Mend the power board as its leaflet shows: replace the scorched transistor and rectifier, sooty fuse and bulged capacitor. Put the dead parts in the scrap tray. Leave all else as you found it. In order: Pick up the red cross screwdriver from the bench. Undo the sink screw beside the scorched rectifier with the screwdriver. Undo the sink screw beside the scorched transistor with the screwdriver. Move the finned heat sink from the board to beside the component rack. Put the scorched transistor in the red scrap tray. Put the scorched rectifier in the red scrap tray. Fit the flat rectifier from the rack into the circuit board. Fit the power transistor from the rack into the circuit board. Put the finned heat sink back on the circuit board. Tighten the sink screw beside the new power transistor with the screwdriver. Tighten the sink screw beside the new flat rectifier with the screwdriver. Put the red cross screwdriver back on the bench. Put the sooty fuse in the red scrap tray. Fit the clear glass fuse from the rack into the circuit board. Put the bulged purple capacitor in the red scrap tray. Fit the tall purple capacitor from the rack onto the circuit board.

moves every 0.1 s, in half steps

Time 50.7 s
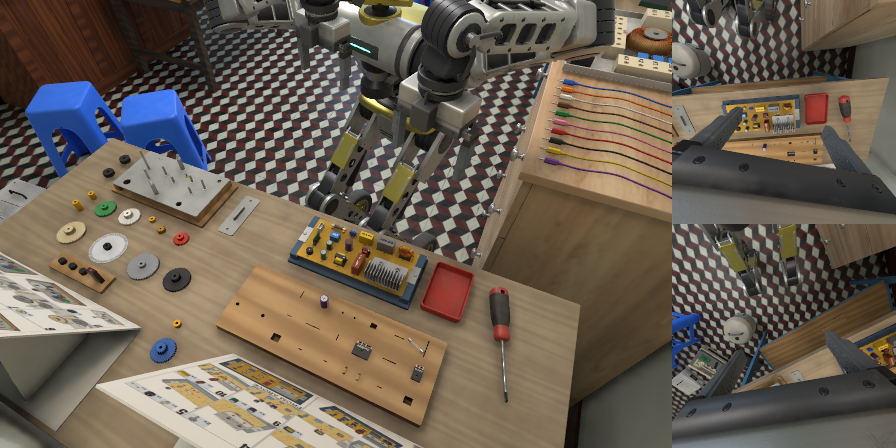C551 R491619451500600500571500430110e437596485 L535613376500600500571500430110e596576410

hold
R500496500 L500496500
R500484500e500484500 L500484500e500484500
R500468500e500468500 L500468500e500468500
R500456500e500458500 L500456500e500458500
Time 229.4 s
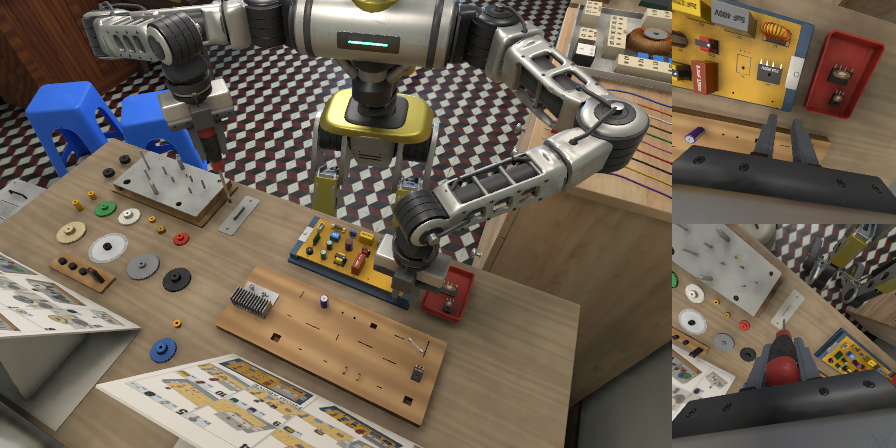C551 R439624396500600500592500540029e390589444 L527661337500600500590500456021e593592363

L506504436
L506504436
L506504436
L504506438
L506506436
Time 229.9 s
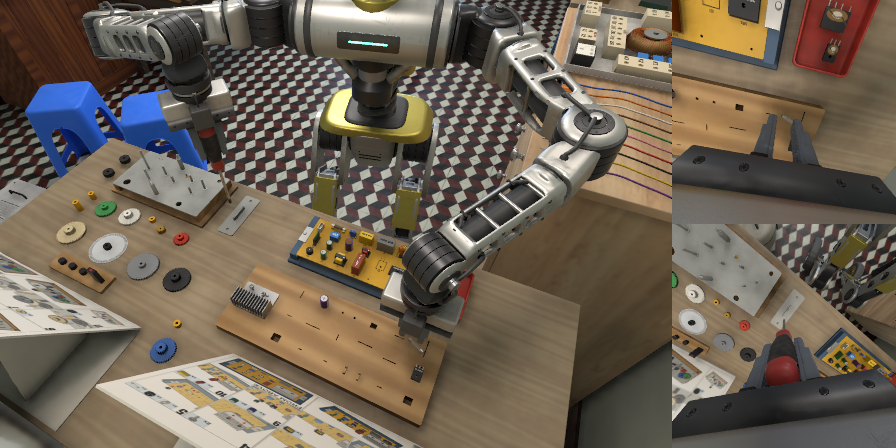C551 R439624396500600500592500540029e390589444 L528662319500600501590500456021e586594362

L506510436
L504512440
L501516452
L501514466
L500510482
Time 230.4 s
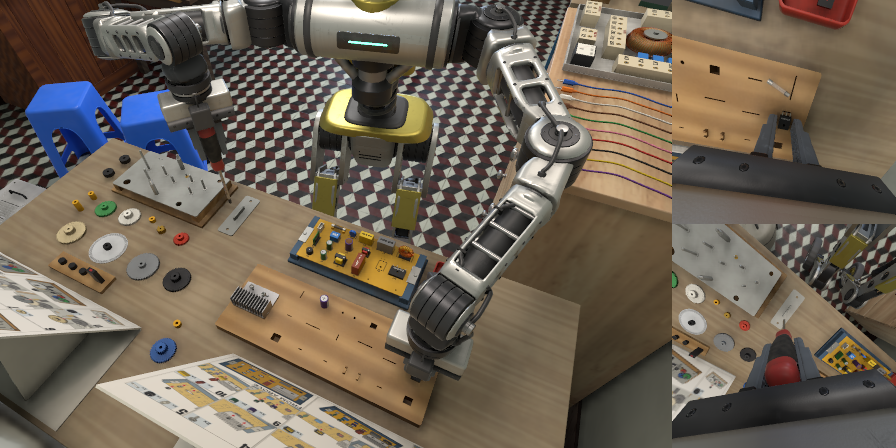C551 R439624396500600500592500540029e390589444 L529665307500600500590500456021e576598361

hold
hold
hold
hold
L500504500
L500506500
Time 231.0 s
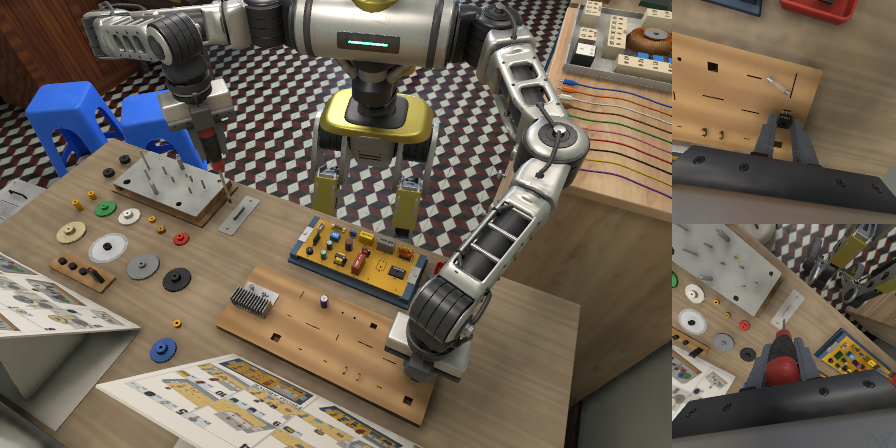C551 R439624396500600500592500540029e390589444 L529666306500600500590500456021e575598361

L500506500
L500504500
L500506500
hold
hold
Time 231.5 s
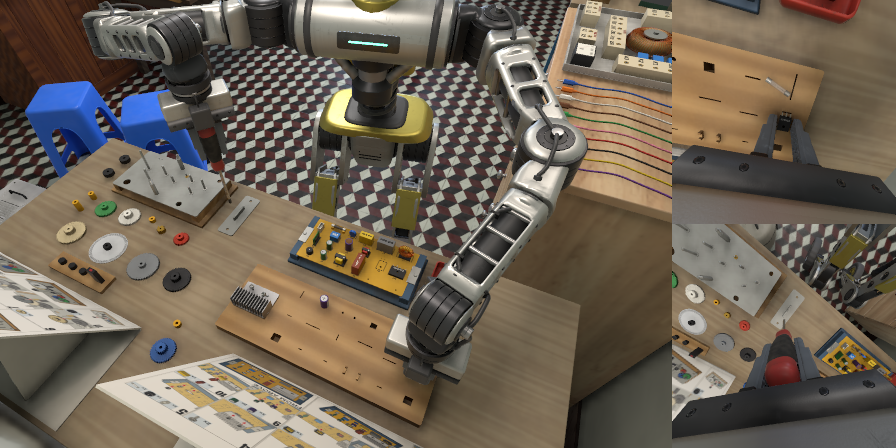C551 R439624396500600500592500540029e390589444 L529667306500600500590500456021e574599361

hold
L500500500500500500479
hold
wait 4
L500498500
L500494500
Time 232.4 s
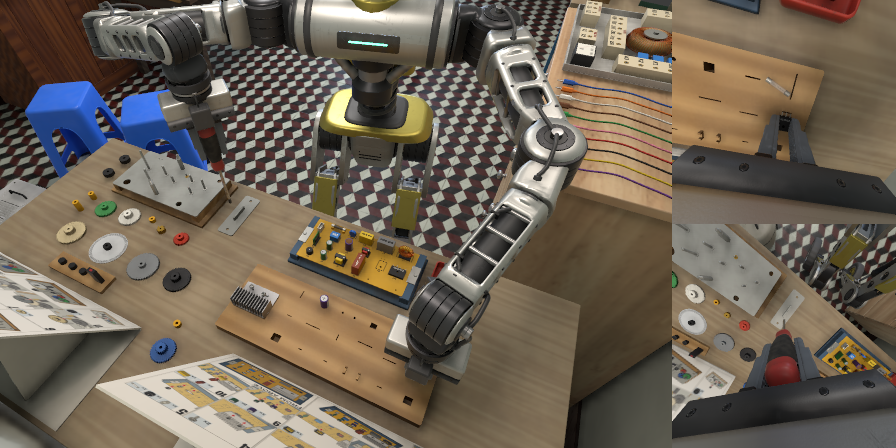C551 R439624396500600500592500540029e390589444 L529667306500600500590500456015e574599361

L500492500
L500492500
L502492500
L502490498
L502490498
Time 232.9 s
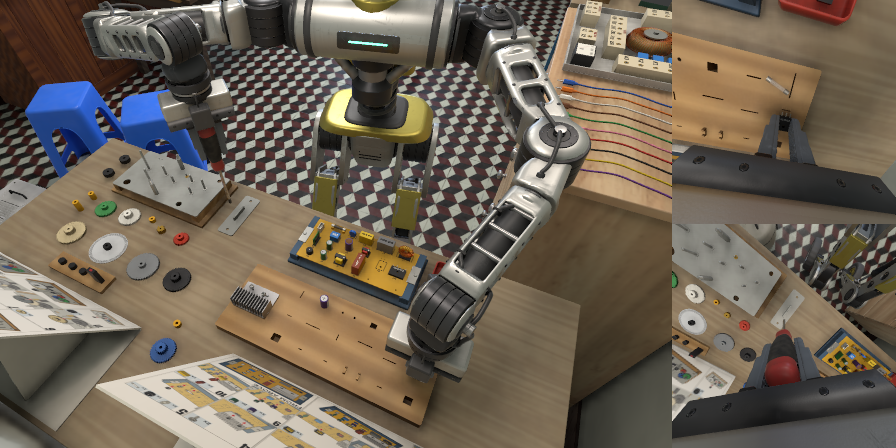C551 R439624396500600500592500540029e390589444 L529665306500600500590500456015e575598361

L500492500
hold
L500498500
hold
hold
Re500510496 L497492510e512504499
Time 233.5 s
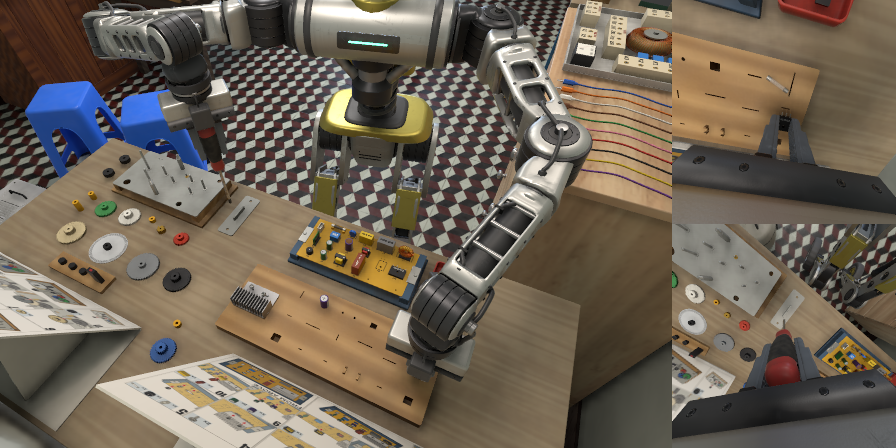C551 R439624396500600500592500540029e390589444 L529664306500600500590500456015e575597360

L494486523
L490482539
L489482551
L486492559
L486496561
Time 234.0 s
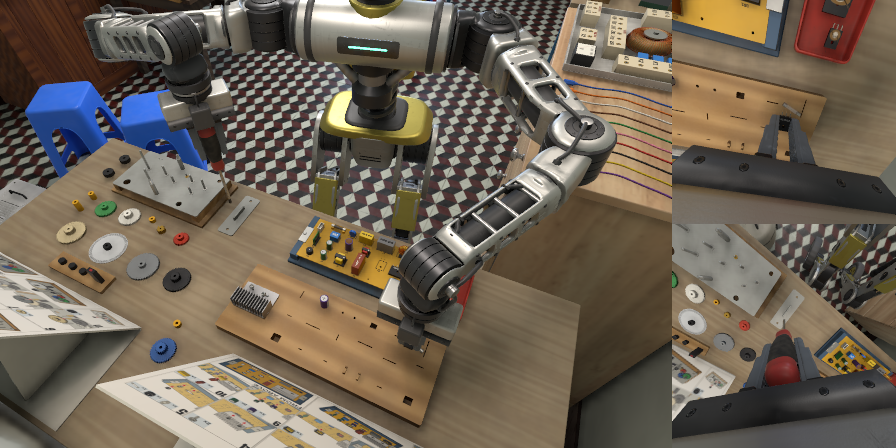C551 R439624396500600500592500540029e390590444 L527660317500600499590499456015e583596361

L486498563
L488496563e524492504
L488498563
L487500565
L487498565
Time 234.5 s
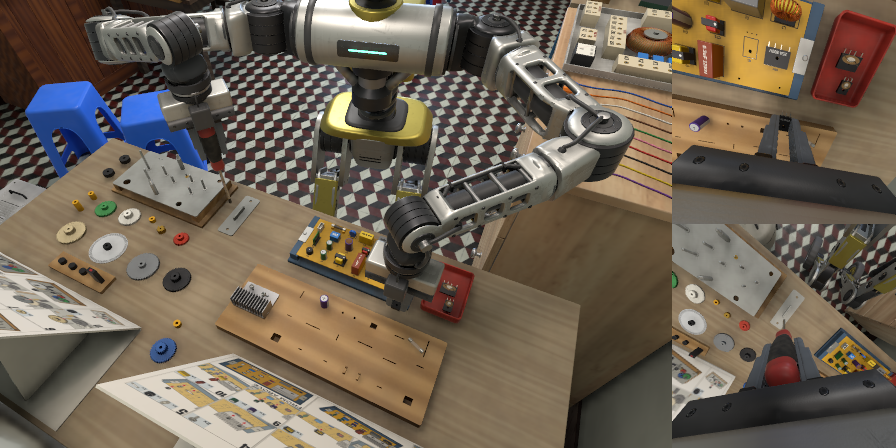C551 R439624396500600500592500540029e390591443 L523659336500600499590499456015e589595362

L490500563
L490502563
L488502563
L486502561e500496500
L486506557
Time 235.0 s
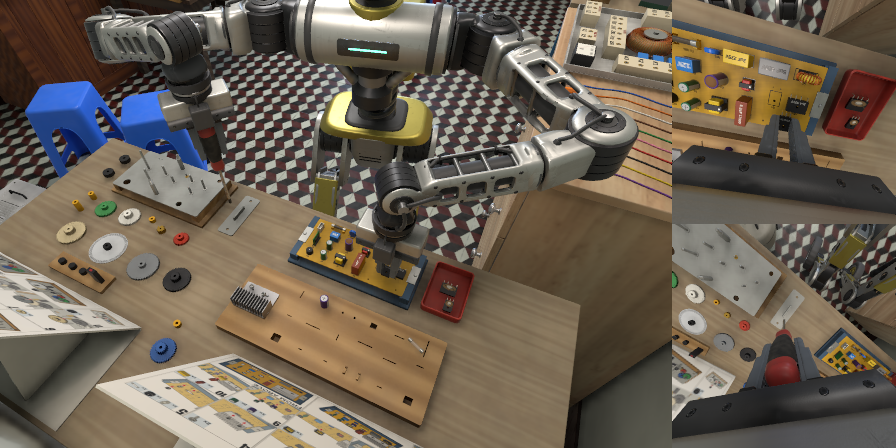C551 R439624395500600500592500540029e390591443 L519660353500600500590500456015e590595363

L489510547
L493512533
L496506516
hold
L500500500
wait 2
L500502500
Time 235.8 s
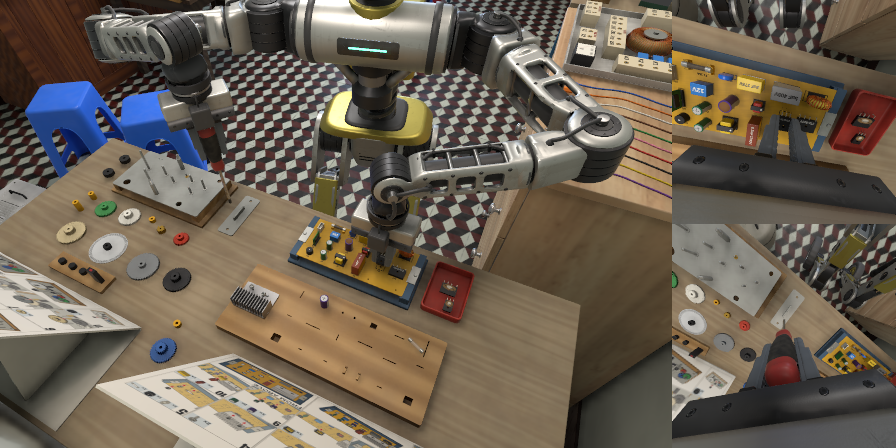C551 R439624396500600500592500540029e390590444 L518662359500600500590500456015e589596362

L500504500
L500506500
L500506500
hold
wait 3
L500502500
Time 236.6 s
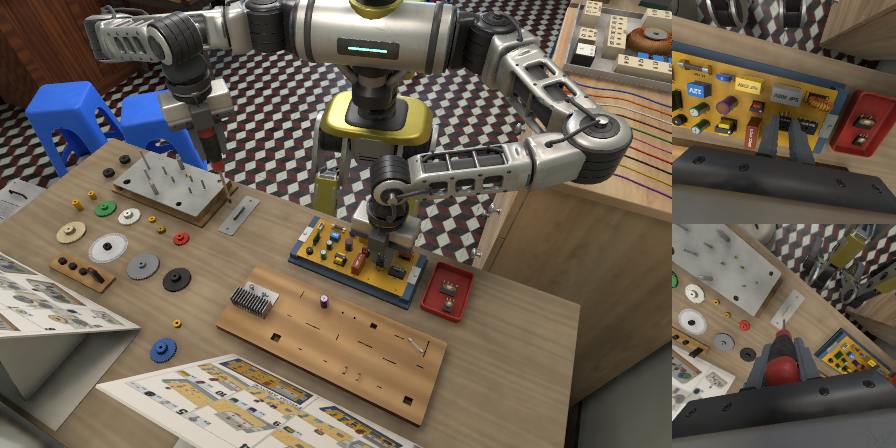C551 R439624396500600500592500540029e390590444 L518663359500600500590500456015e589596362

L500504500
L500504500
hold
hold
L500502500
hold
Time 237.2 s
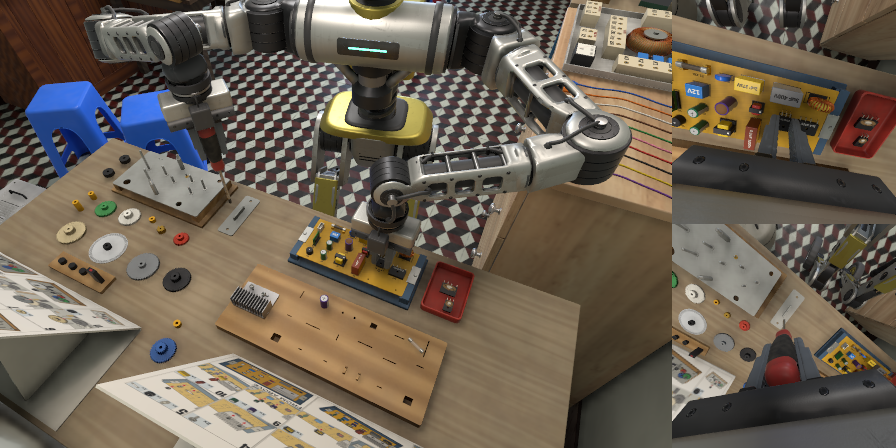C551 R439624396500600500592500540029e390590444 L518664359500600500590500456015e589597362

L500502500
L500502500
L500504500
L500504500
hold
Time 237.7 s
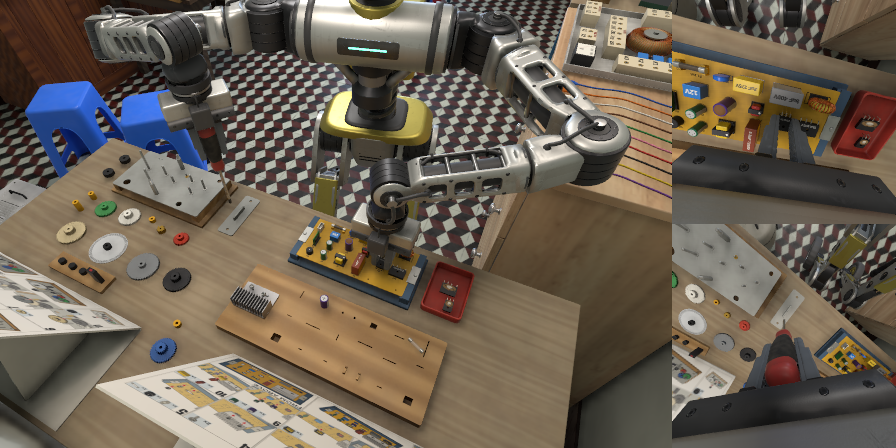C551 R439624396500600500592500540029e390590444 L518664359500600500590500456015e589597362

hold
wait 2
L500502500
L500504500
L500504500
L500504500
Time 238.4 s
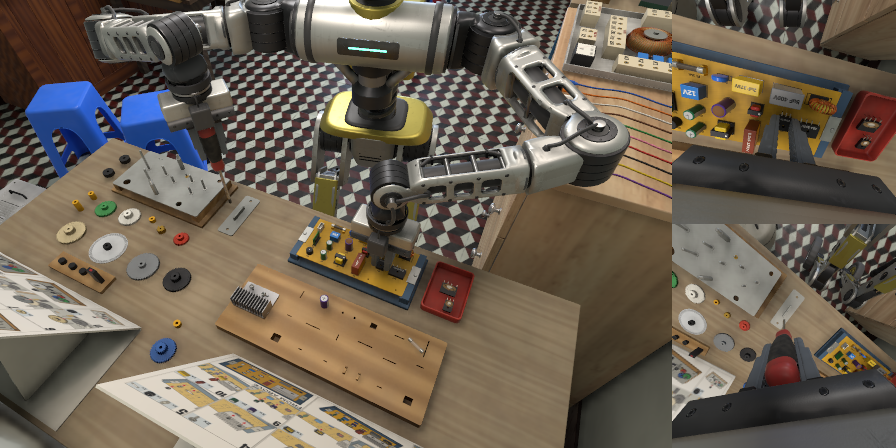C551 R439624396500600500592500540029e390590444 L518665359500600500590500456015e589598362

hold
L500504500
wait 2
L500504500500500500514
L498502500500500502503
hold
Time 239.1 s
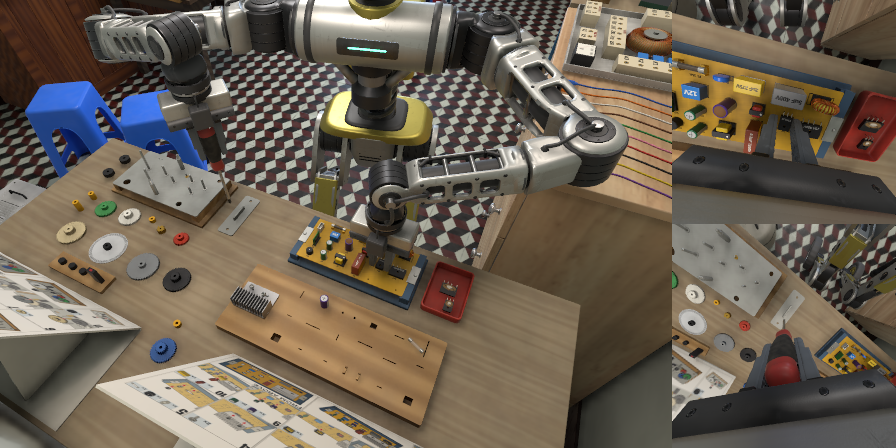C551 R439624396500600500592500540029e390590444 L518665359500600500590500456018e589598362

hold
hold
hold
hold
hold
L500496500
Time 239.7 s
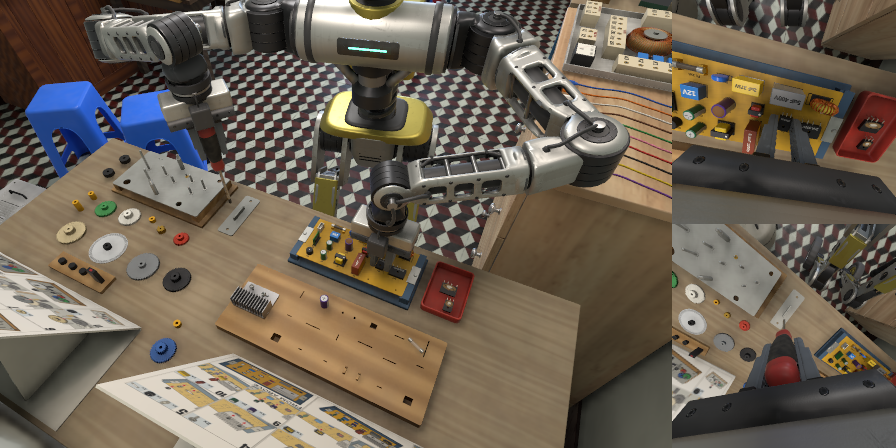C551 R439624396500600500592500540029e390590444 L518665359500600500590500456018e589598363

L500492500
L500486500
L500482500
L500474500
L500466500
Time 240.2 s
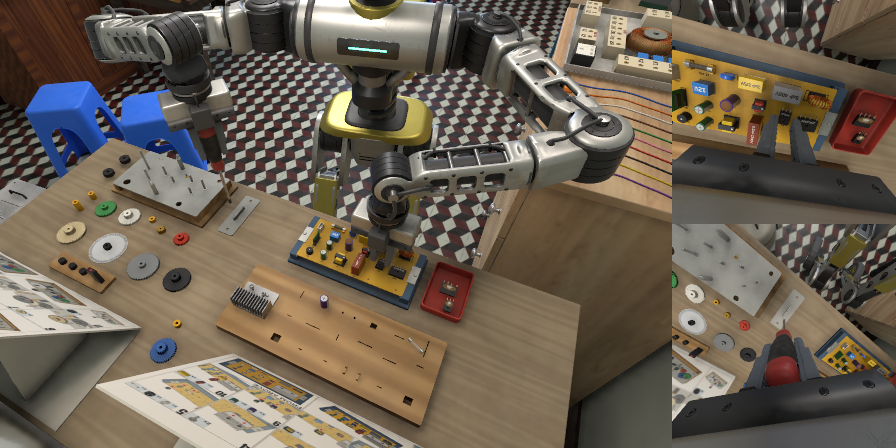C551 R439624396500600500592500540029e390590444 L518660359499600500590500456018e590596363

L500464500
L500470500
L500482500
hold
hold
L500500500
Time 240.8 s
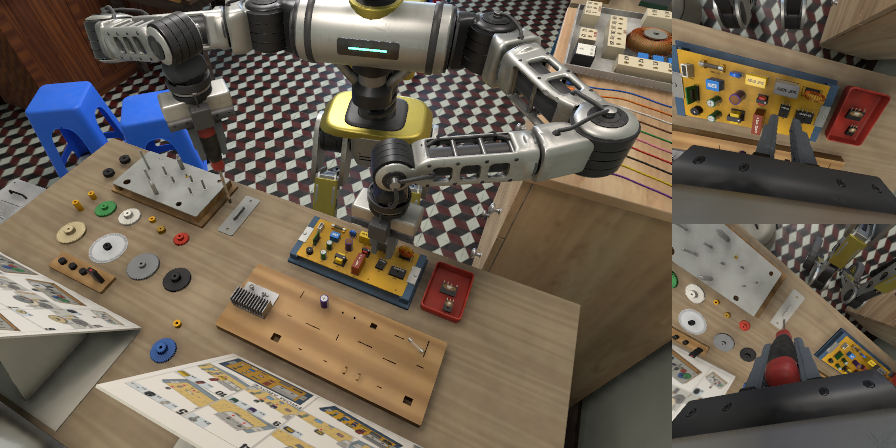C551 R439624396500600500592500540029e390590444 L518655359500600500590500456018e590593363

L500500500500500498540
L504504496500500498540e500494500
L509510493500500500530
L513516489
L517522490
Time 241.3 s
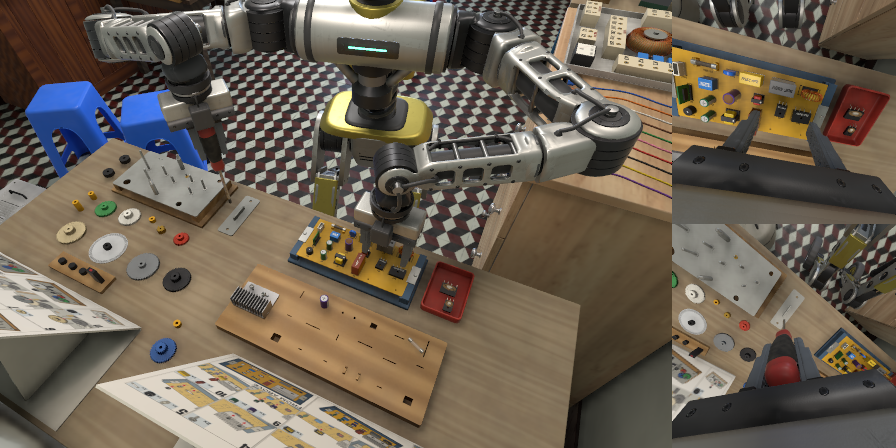C551 R439624396500600500592500540029e390590444 L519656358500600500590500456065e591593363

L517526490
L513526491
L509520493
L504516496
hold
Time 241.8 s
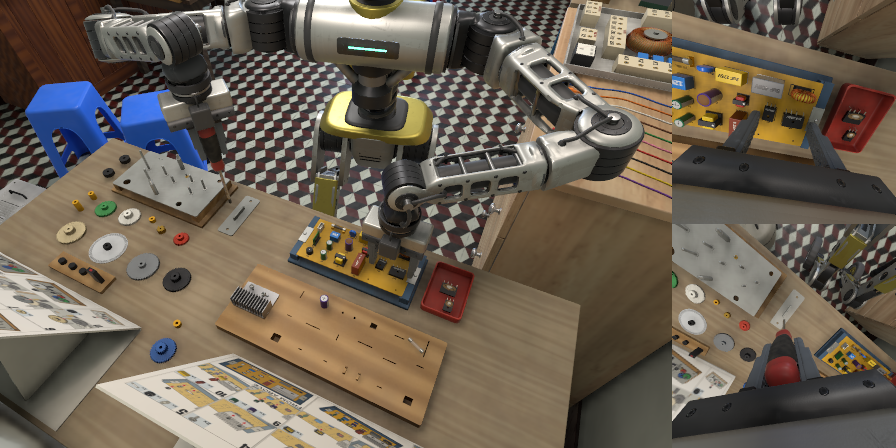C551 R439624396500600500592500540029e390590444 L523663356500600500590500456065e593596364

hold
hold
L498504502
L498506502
L498508502
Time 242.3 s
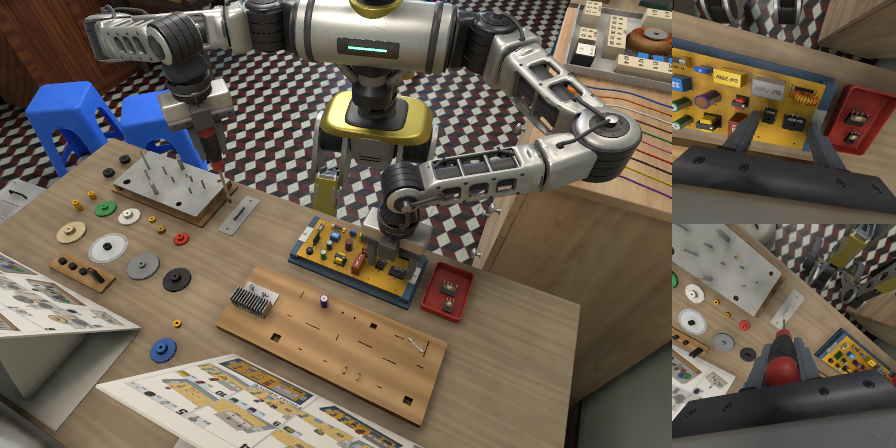C551 R439624396500600500592500540029e390590444 L522664356500600500590500456065e593597364

L500508500
hold
hold
hold
L500500500500500500492
hold
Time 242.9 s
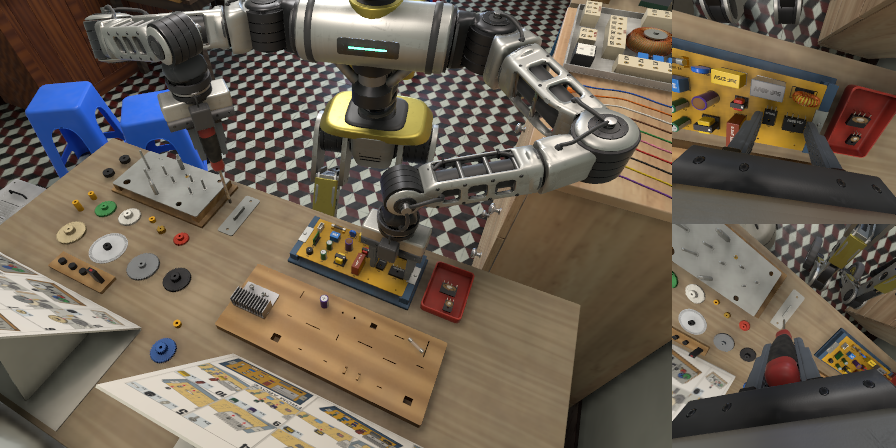C551 R439624396500600500592500540029e390590444 L522665356500600500590500456057e593597364

hold
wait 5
L500500500500500500506
hold
hold
hold
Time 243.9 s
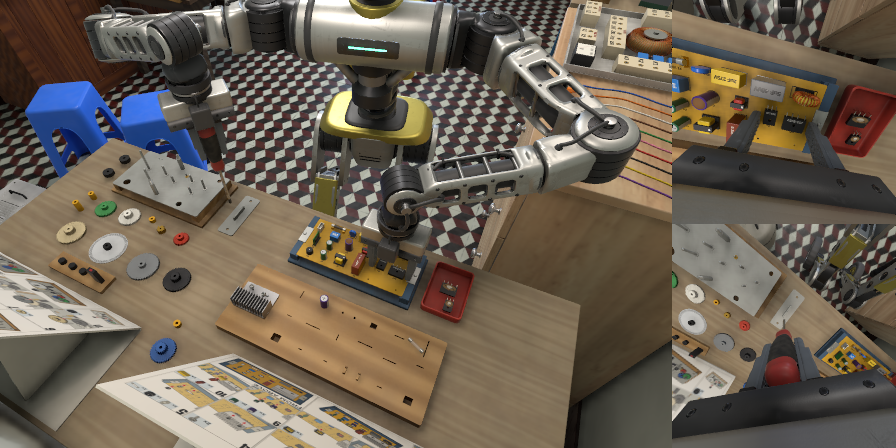C551 R439624396500600500592500540029e390590444 L522665356500600500590500456063e593597364

L500496500
L500488500
L500486500
hold
L500498500
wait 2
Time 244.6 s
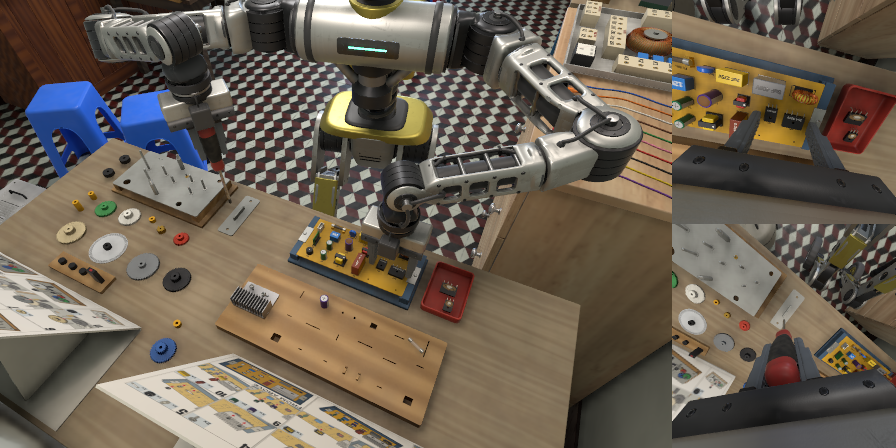C551 R439624396500600500592500540029e390590444 L522663356500600500590500456063e593596364

L494488499500500500513
L484476496498500502500
L467470489494500503500
L448470481491500505500
L436474477489500505500e449482487
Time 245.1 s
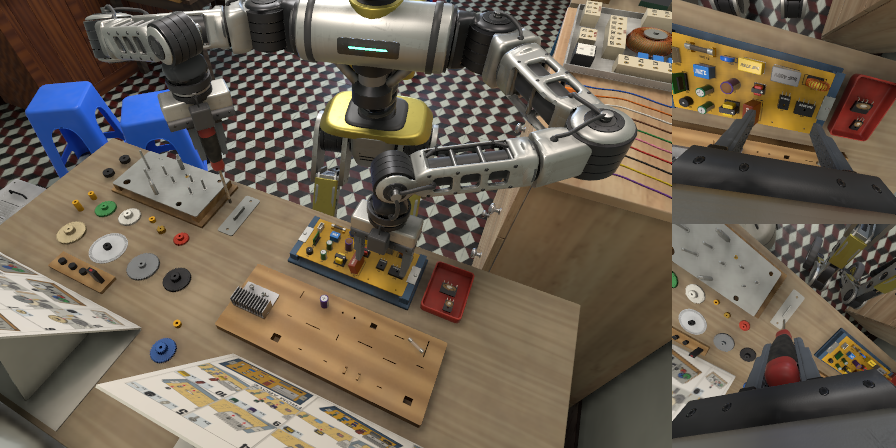C551 R439624396500600500592500540029e390590444 L516657354498600496590500456076e588594362

L432478477487500505500
L430486479487500505500
L427494483489500507500
L425496482489500507500
L425496484489500505500
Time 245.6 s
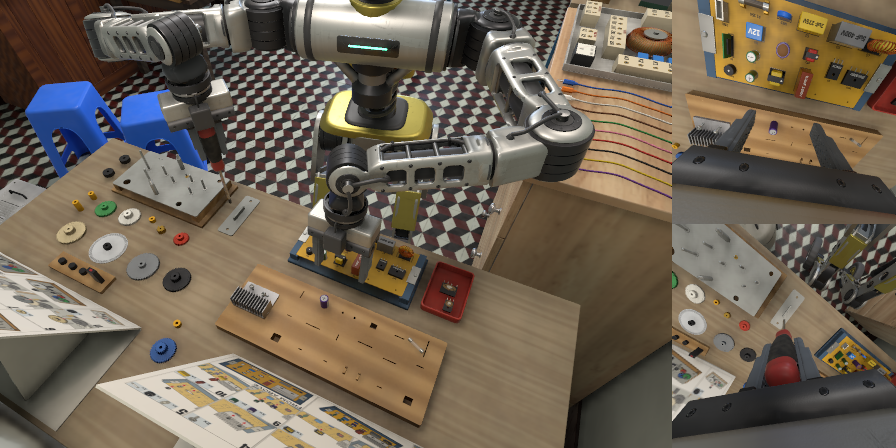C551 R439624396500600500592500540029e390590444 L498654349494599487590500456076e572592360

L427496485489500505500
L427498485489500507500e439496504
L429498483489500507500
L429498483487500505500
L427500485487500505500
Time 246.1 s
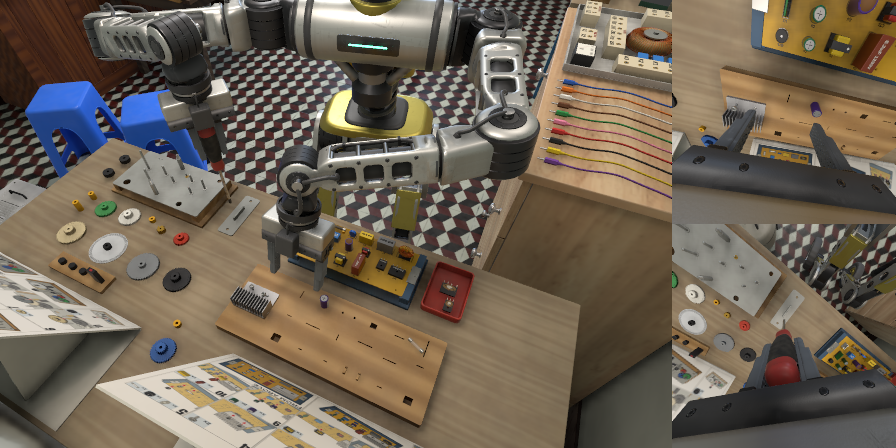C551 R439624396500600500592500540029e390589444 L476653344489596476590500456076e554592362

L425502486489500507500
L427510485491500505500
L434518481494500503500
L451524485
L469524489498500502500
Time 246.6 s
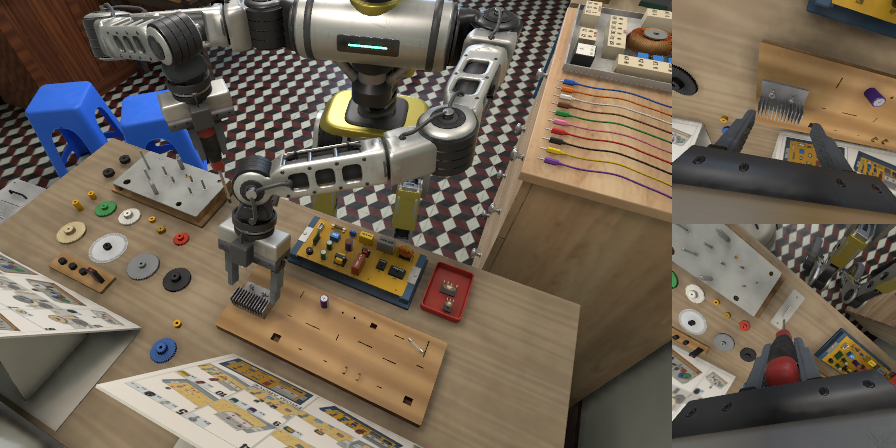C551 R439624396500600500592500540029e390589444 L458656340486594470590500456076e537596368

L487514493
L496504498
hold
L500500500
L500502500
L500510498
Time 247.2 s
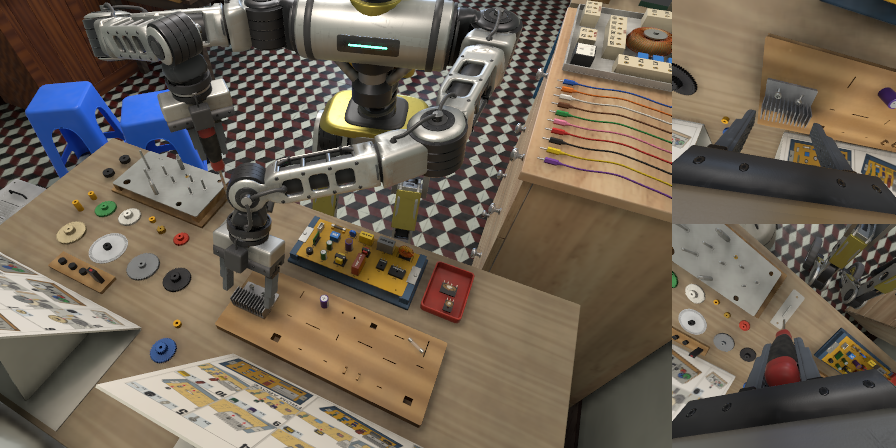C551 R439624396500600500592500540029e390589444 L457659339485594469590500456076e535598369

L498518496
L498522498
L498524500
L500520498
L502514498
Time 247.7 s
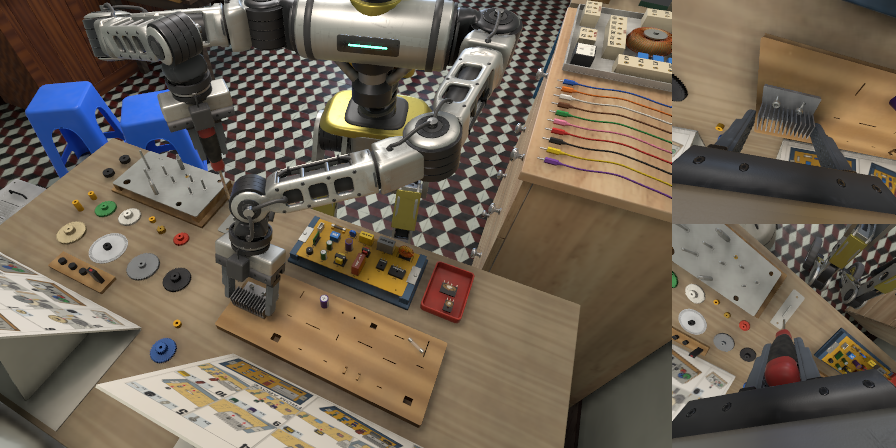C551 R439624396500600500592500540029e390589444 L456664338485594469590500456076e534601370

L502508500
hold
hold
hold
L500500500500500500485
hold
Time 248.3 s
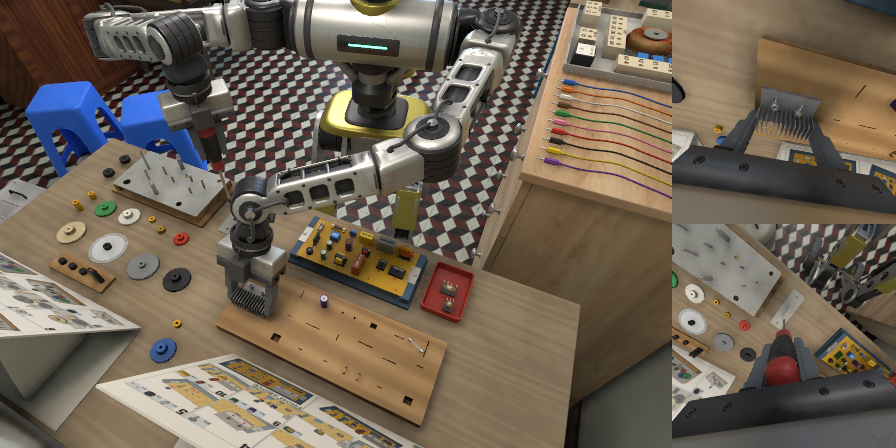C551 R439624396500600500592500540029e390589444 L457665338485594469590500456069e534602370

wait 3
L500500500500500500490
hold
hold
L500496500
L500494500e500488498
L500492500
L500490500
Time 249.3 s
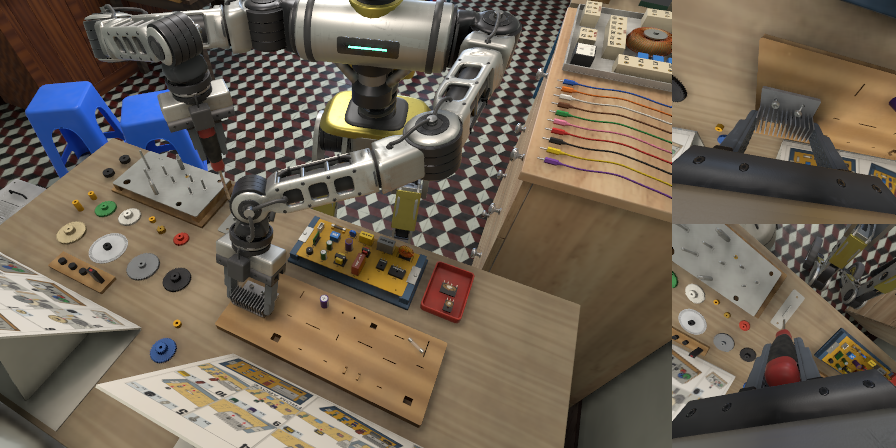C551 R439624396500600500592500540029e390590444 L456664338485594469590500456069e534600370

L502488500
L502488500
L500486500
L500484500
L500484500
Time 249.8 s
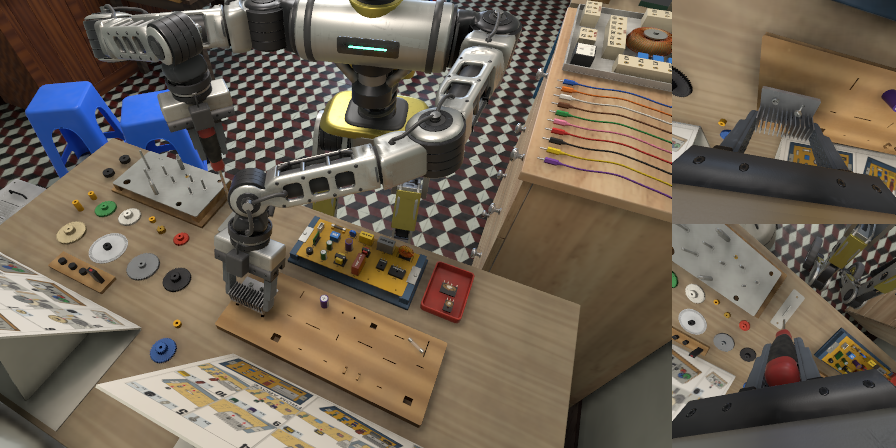C551 R439624396500600500592500540029e390590444 L457660338485594469590500456069e535598369

L500486500
L500490500
hold
hold
hold
L504498500498500504500
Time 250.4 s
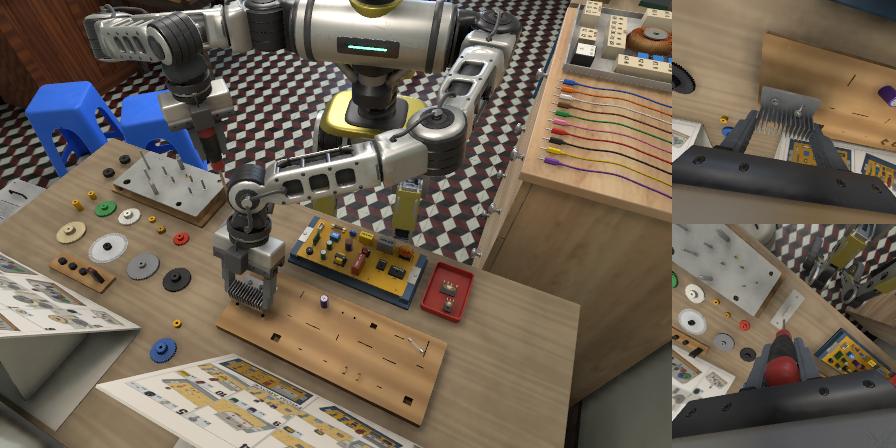C551 R439624396500600500592500540029e390590444 L457659338485594469590500456069e535597369

L510494501497500508500
L518488500497500512500
L522484500495500514500
L524484500494500516500
L524484500494500516500
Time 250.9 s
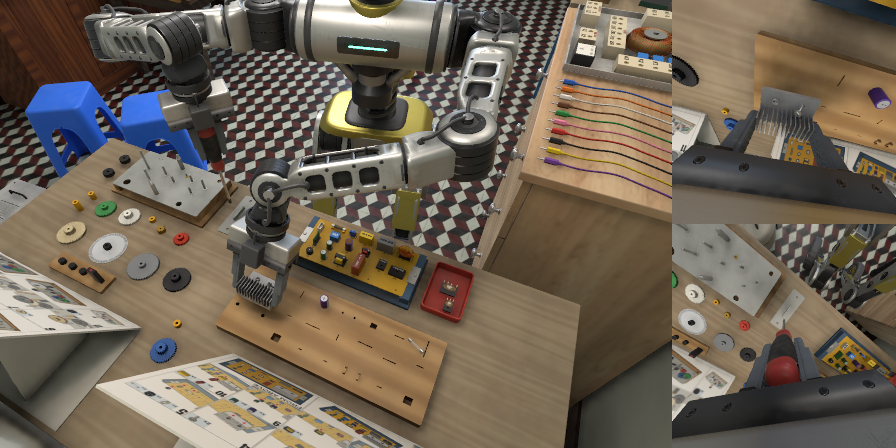C551 R439624396500600500592500540029e390590444 L461656339475590465589508456069e546596364

L524484500494500516500
L524486500497500514500
L524486498497500514500
L524486498494500516500
L524484500494500516500
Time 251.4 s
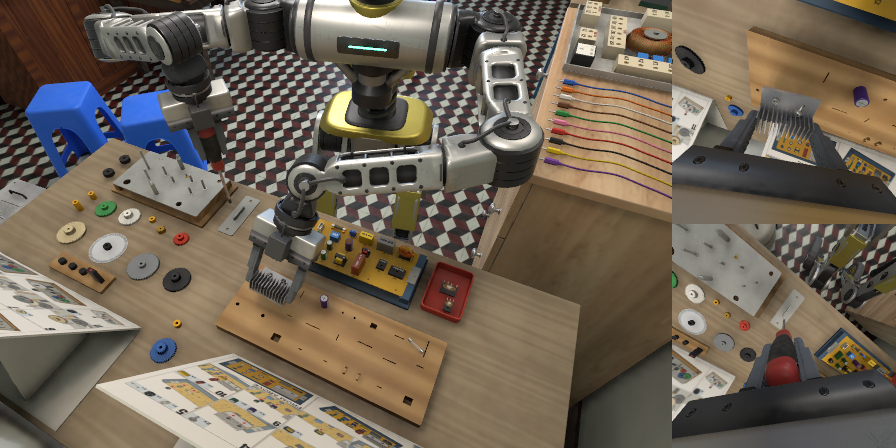C551 R439624396500600500592500540029e390590444 L468652338462584461588519456069e560596361

L524484502494500516500
L524484502494500516500e547496497
L522484500494500516500
L518486500497500512500
L514488499497500508500
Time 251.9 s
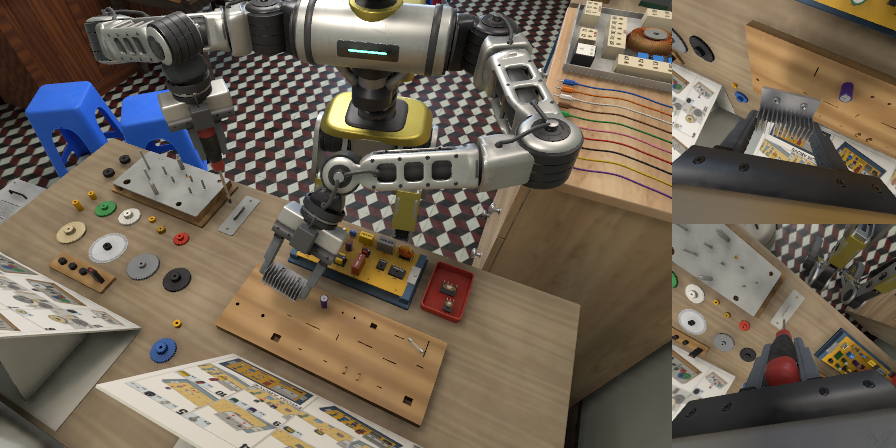C551 R439624396500600500592500540029e390591443 L474647339451576458584528454069e572596360

hold
L502498500
hold
L500500500500500502500
hold
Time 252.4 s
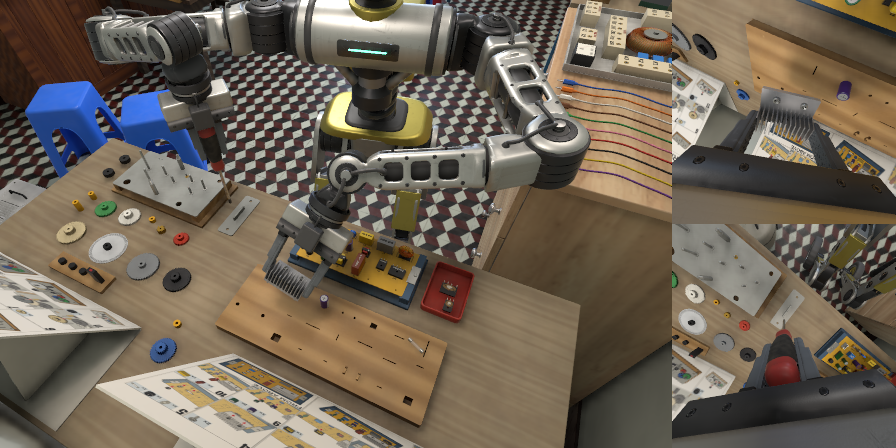C551 R439624396500600500592500540029e390591443 L475647339450575457584530454069e574596360

hold
Re500490504 L512500503500500496500
L525502507503500490500
L541502510505500486500
L551504513506500484500e528478503
